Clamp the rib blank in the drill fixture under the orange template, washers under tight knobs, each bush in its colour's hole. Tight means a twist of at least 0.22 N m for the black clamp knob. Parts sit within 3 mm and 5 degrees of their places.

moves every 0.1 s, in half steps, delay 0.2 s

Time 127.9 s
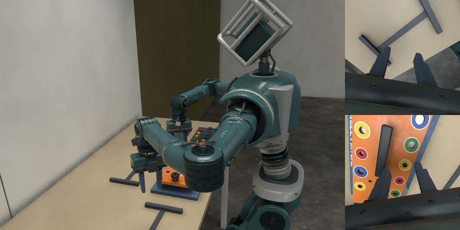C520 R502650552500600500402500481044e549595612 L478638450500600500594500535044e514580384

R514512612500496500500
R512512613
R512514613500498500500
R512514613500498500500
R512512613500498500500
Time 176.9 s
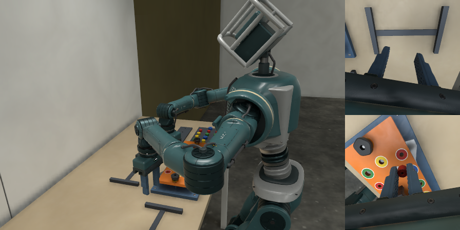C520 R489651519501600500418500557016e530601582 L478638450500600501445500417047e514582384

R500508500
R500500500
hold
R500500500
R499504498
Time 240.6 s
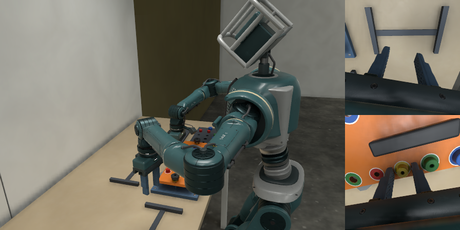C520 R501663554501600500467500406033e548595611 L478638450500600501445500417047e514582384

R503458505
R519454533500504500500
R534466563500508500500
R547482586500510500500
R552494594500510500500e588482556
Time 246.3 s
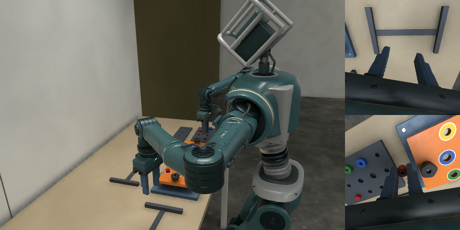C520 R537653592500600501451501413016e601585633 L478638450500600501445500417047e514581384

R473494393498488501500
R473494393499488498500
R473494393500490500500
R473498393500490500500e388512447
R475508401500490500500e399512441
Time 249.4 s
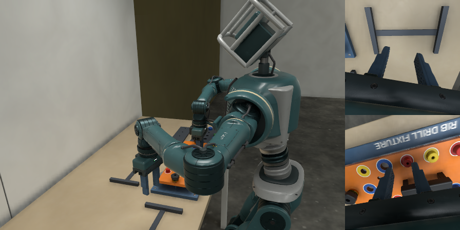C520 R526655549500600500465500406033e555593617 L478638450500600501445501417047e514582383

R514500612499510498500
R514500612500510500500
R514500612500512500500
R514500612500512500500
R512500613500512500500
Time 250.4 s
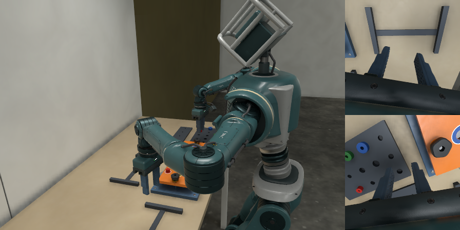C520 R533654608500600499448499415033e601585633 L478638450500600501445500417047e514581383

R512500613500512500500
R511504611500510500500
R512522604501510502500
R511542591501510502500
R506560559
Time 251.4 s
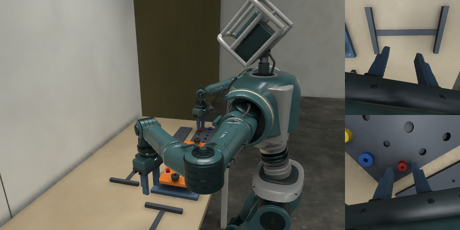C520 R538667648500600500436500423033e607587632 L478638450500600501445500417047e514581383

R500502500
R500510500
R500520500
R500524500
R500522500e489498502
R500514500e496498500
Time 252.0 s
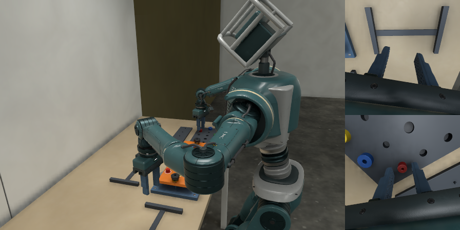C520 R538669648500600500437500423033e607588632 L478638450500600501445500417047e514581384

R498504501e500496500
hold
hold
R500500500500500500473
hold
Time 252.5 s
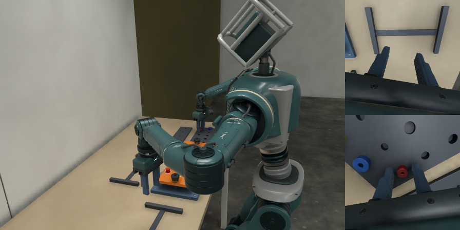C520 R538672648500600500437500423033e605588632 L478638450500600501445500417047e514582384

hold
hold
hold
hold
R500498500
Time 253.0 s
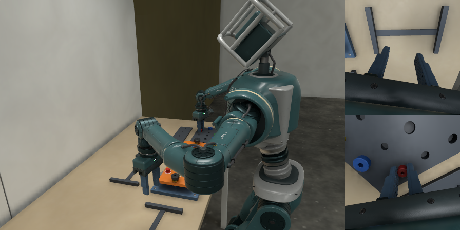C520 R538672648500600500437500423016e605588632 L478638450500600501445500417047e514582384

R500490500
R500478500
R500462500
R499454494
R484462461500496500500
R471478426500490500500
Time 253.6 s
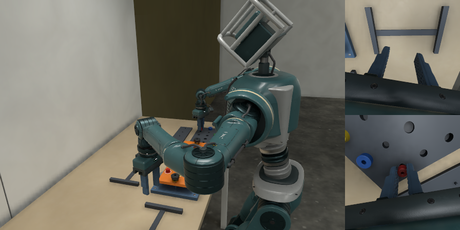C520 R538668648500600500437500423016e607587632 L478638450500600501445500417047e514582384

R464486405500488500500
R463486404499488498500
R463486404499488498500
R463486404500488500500
R463486404500488500500
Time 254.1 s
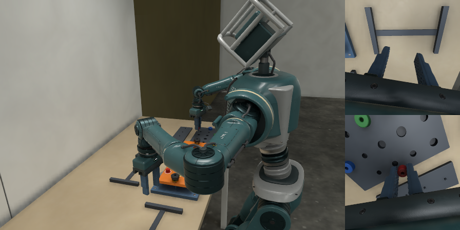C520 R531662630500600500442500418016e603586633 L478638450500600501445500417047e514582384

R463486404500488500500e441496497
R461486405500488500500e437498495
R463486404499488498500e432502491
R464486405499488498500e430504487
R462486406500488500500e424504481
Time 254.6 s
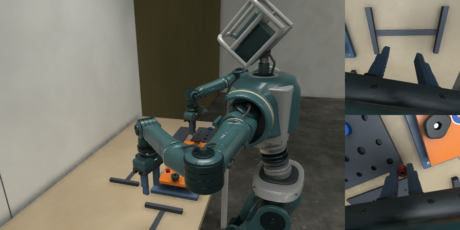C520 R521658605500600501452501413016e589586632 L478638450500600500445500417047e514582384

R461486405500488500500e421504476
R463486404498488501500e420502470
R464490405498488501500
R465496412500490500500
R473518437500492500500
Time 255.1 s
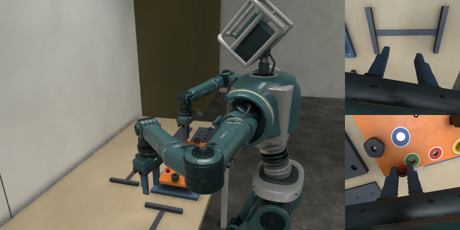C520 R511654580500600500461500408016e569587626 L478638450500600501445500417047e514581384

R484538465
R495534487
hold
hold
hold
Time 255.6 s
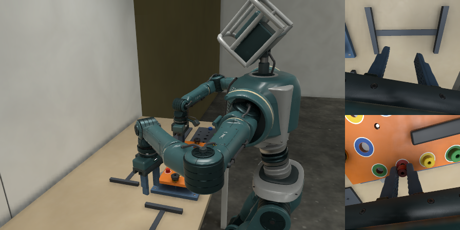C520 R505659565500600500467500406016e557591619 L478638450500600500445500417047e514581384

R501502502
R499504503
R500508500
R500512500
R500516500
R500518500
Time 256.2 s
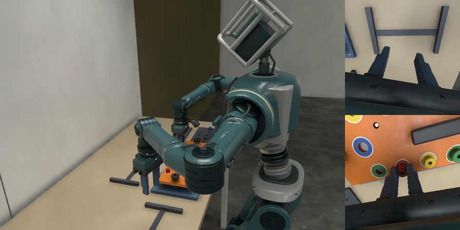C520 R505660565500600500467500406016e557591619 L478638450500600501445500417047e514581384

R500512500
hold
hold
R500502500500500500516
hold
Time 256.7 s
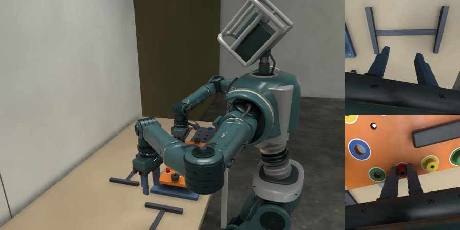C520 R505663565500600500467500406016e557593619 L478638450500600501445500417047e514581384

hold
hold
R500488500
R500464500
R511452512
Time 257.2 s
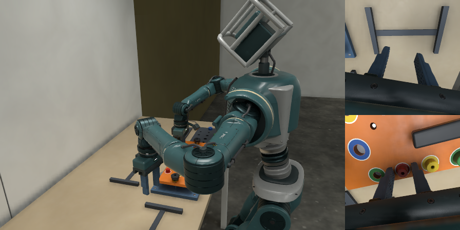C520 R505663565500600500467500406032e557593618 L478638450500600501445500417047e514581384

R534458536
R554476557
R565490569
R570498573
R571500574
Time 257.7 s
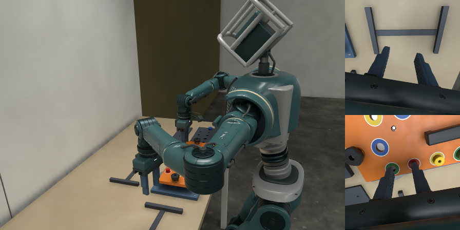C520 R511654572500600500466500406032e565588624 L478638450500600501445500417047e514581384

R571500574
R571500574
R571500575
R569500575
R569500575500500500500
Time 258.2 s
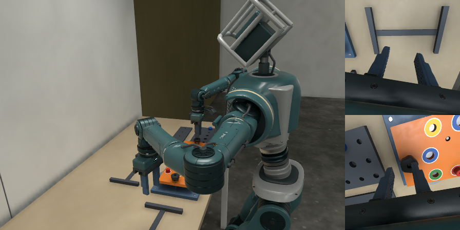C520 R530654592500600500467500406032e592586632 L478638450500600501445501417047e514581383

R571502574
R565516569
R556538560
R539556544
R520564523
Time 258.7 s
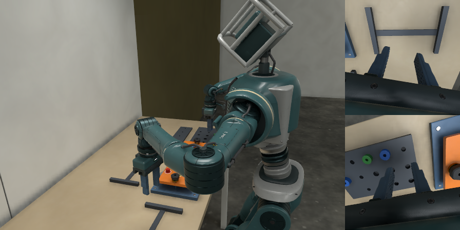C520 R548655611500600500467500406032e619583630 L478638450500600501445500417047e514581383

R504550507
R499526498
hold
hold
hold
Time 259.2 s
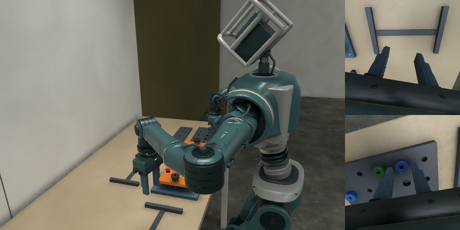C520 R553667617500600500467500406032e622584629 L478638450500600501445500417047e514581383

R501508502
R499518503
R498524501
R498522501
R501514502
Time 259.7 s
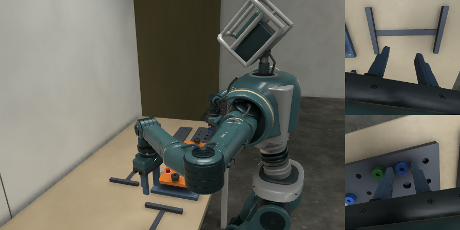C520 R553670617500600500467500406032e622585630 L478638450500600501445500417047e514581384

hold
hold
hold
R500500500500500500478
hold
hold
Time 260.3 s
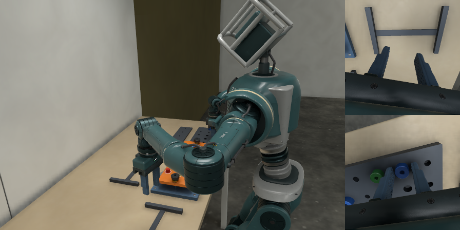C520 R553672618500600500467500406032e621586630 L478638450500600501445500417047e514581384

hold
R499494498
R499484498
R500470500
R502458499
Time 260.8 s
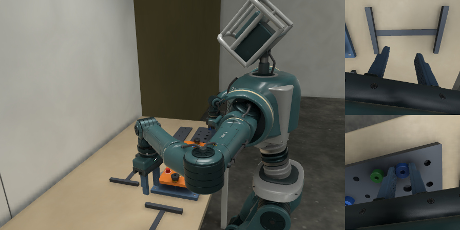C520 R553671618501600500467500406024e621586630 L478638450500600501445500417047e514581384

R495448487
R486442464
R476452438e474496511
R468472417e446500515
R465488407e426506515
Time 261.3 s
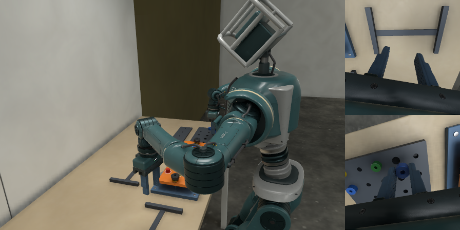C520 R551659613500600500467500406024e622584629 L478638450500600501445500417047e514581384

R463494404e413510513
R463496404
R463494404
R463494404500500500500
R462494402
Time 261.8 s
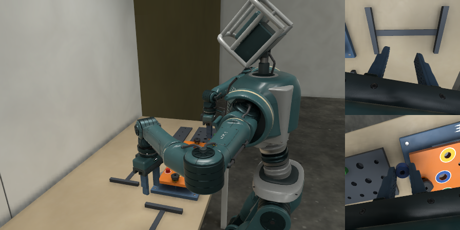C520 R542656588500600500466500406024e603585633 L478638450500600500445500417047e514582384

R463494404
R461494405
R467504420
R477520444e433514467
R489526469
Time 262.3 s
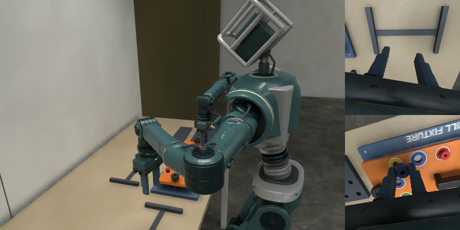C520 R532655562500600500466500406024e574590628 L478638450500600500445500417047e514582384

R496516489
hold
hold
hold
R500502500
R498504501
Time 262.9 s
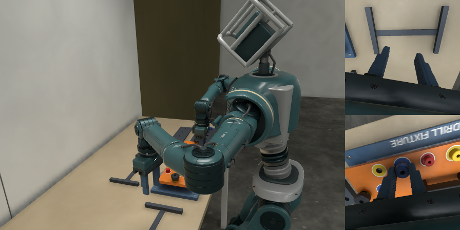C520 R530659557500600500466500406024e565593623 L478638450500600501445500417047e514581384

R498508501
R500510500
R500516500
R500518500
R500512500
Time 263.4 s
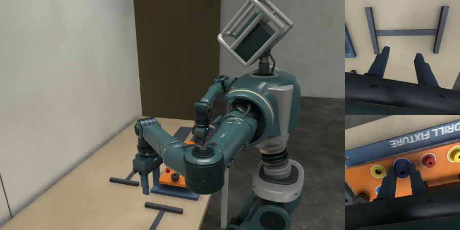C520 R530660557500600500466500406024e565593623 L478638450500600501445500417047e514581384

hold
hold
R500500500500500500514
R500500500500500500509
hold
hold
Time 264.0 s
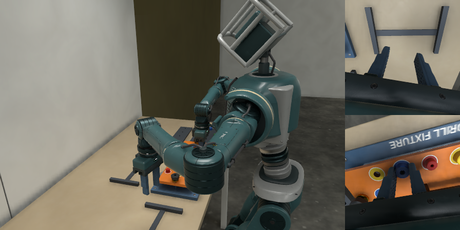C520 R530663557500600500467500406024e565595623 L478638450500600501445500417047e514581384

R500496500
R500478500
R501460506
R514468536502502499500
R527488567500504500500
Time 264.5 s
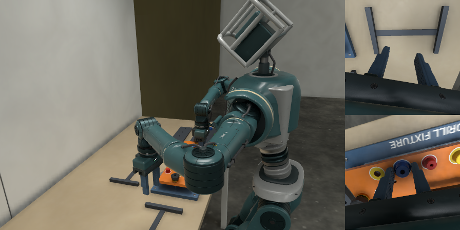C520 R530661557500600500467500406033e565594623 L478638450500600501445500417047e514581384

R537502587499506498500
R537508592500506500500
R535510593500508500500
R537510592500508500500
R538508594500506500500
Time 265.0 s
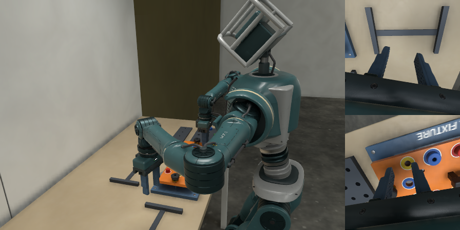C520 R536657574500600500463500407033e584589631 L478638450500600501445500417047e514581384

R536508595500506500500
R536508595500508500500
R536508595500508500500
R536508595500506500500
R536510595500506500500
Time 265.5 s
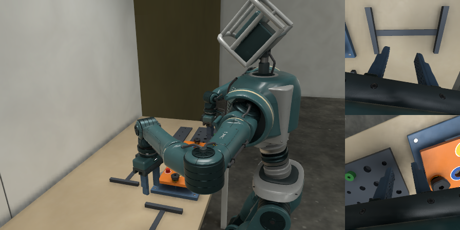C520 R546660599500600500457500410033e611586632 L478638450500600501445500417047e514581383

R536510595500508500500
R533512589
R525524567503504501500
R514534540503504501500
R507526517
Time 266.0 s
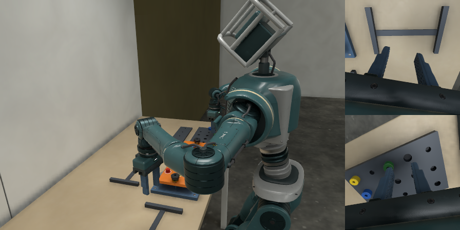C520 R555662623500600499452499412033e626583628 L478638450500600501445500417047e514581383

hold
R499502498
hold
R500502500
R500510500
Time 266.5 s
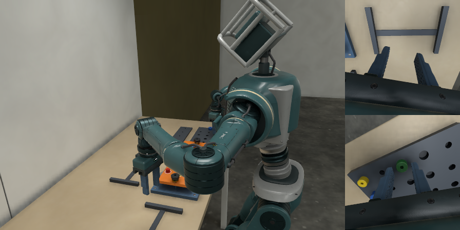C520 R557667629500600500451500413033e627583628 L478638450500600501445500417047e514581384

R500520500
R500524500
R499522503
R498514501
R500506500
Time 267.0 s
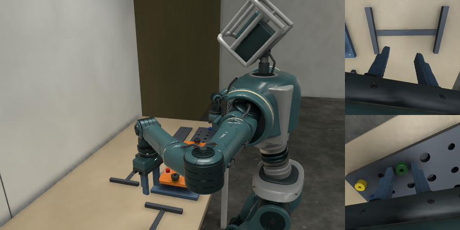C520 R557671629500600500451500413033e626584628 L478638450500600501445500417047e514581384

hold
hold
R500500500500500500476
hold
hold
hold
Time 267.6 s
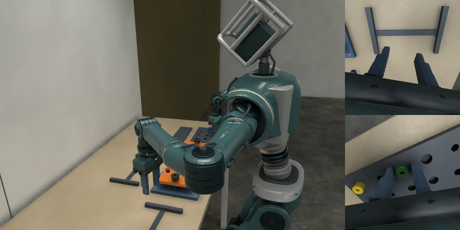C520 R557672629500600500451500413032e625584629 L478638450500600501445500417047e514581384

hold
hold
R500498500
R500490500
R500478500
R500464500
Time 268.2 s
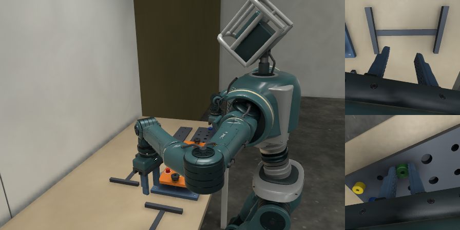C520 R557672629500600500451500413021e625584629 L478638450500600501445500417047e514581384

R496454493
R471456470500496500500
R446462443499494498500
R433468428499492498500e432502523
R430468427500492500500e423500519
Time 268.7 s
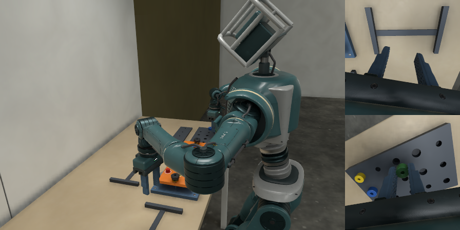C520 R553663625500600500452500412021e626583628 L478638450500600501445500417047e514581384

R433468428500492500500
R434470425500492500500
R432468426500492500500
R430468427500494500500
R430468427500494500500
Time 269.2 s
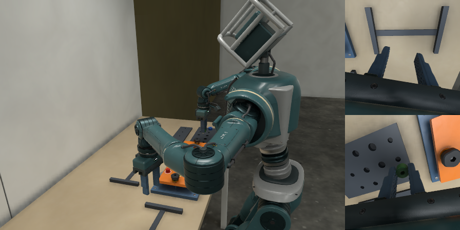C520 R535654605500600500458500409021e606584632 L478638450500600500445500417047e514582384

R430470427498492501500
R430470427500492500500e402492483
R431476429500492500500e403490476
R442510439500494500500e418504474
R455548454498496501500e436524473
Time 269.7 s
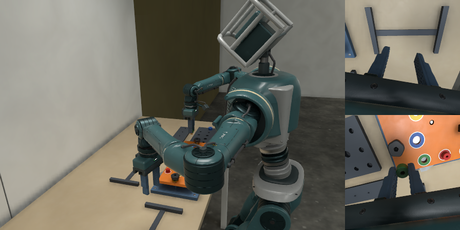C520 R517646586500600500464500407021e581584630 L478638450500600500445500417047e514581384

R476566475e464530482
R492564491
R500540500
R500514500
hold
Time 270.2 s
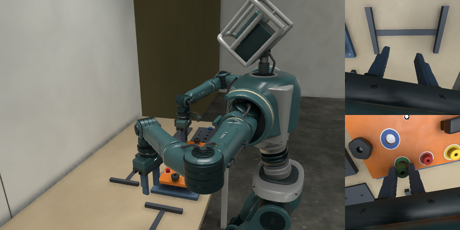C520 R509658577500600500466500406021e566588625 L478638450500600501445500417047e514581384

R500500500
hold
R501502502
R500506500
R500510500
R498512501
R498516501
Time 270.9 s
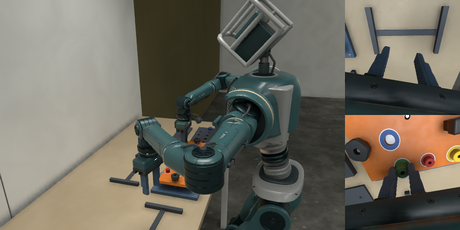C520 R509660577500600500466500406021e567589625 L478638450500600501445500417047e514581384

R500518500
R502512499
R500504500
hold
hold
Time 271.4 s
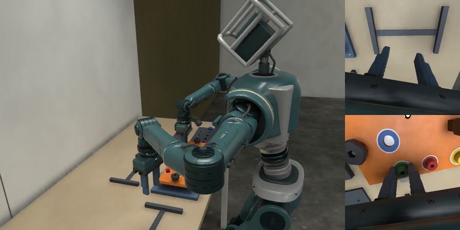C520 R509663577500600500466500406021e566591624 L478638450500600501445500417047e514581384

R500502500500500500515
R500502500500500500512
hold
hold
R500486500
R500464500
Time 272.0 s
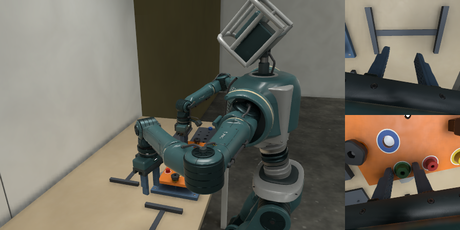C520 R509663577500600500466500406036e566591624 L478638450500600501445500417047e514581384

R510448513500502500500
R527444535502506499500
R545460557500512500500
R559486574500516500500
R567508584499518498500
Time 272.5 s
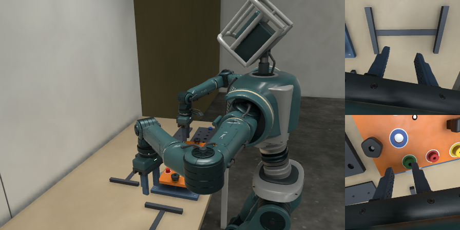C520 R513653582500600500464500407033e570587627 L478638450500600501445500417047e514581384

R568516585499518498500
R566516586500518500500
R566516586500518500500
R566516586500518500500
R566514586500518500500
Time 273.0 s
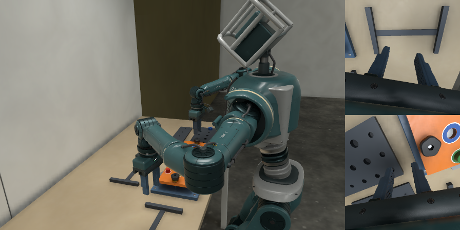C520 R530655604500600500449500414033e596585633 L478638450500600501445500417047e514581383

R566514586502518499500
R567514588502518499500
R567514588500518500500
R566514586500518500500
R566514586500518500500
